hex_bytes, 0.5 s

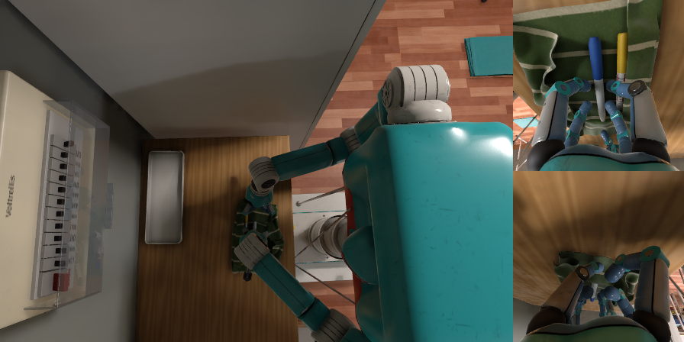R 4 1099 88, -8 94 -33, 73 -17 -66, 5, tips 0 1 123, 19 0 91, 0 20 91, -19 0 91. L -6 1096 -26, 2 100 8, -82 6 -56, 34, tips 0 24 123, 24 0 123, 0 -24 123, -23 0 123. Base. Camera 1111, 0 98 18, 100 0 0

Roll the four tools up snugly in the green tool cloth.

800800800800800800F3D800800800800800800800800800800800800800800800800800800DCD80078C8027928007FE80086680386E800802800800800
